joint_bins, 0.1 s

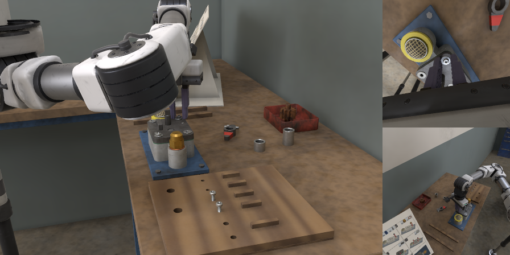R joints 59 97 -74 133 -74 97 8, 573 49 78, 0 0 -100, 92 -38 0, 18. Torso joints 479. Base. Camera 400 -822 383, 21 91 -36, 97 -24 -3

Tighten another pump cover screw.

128 128 128 128 128 128 87 41 128 128 128 128
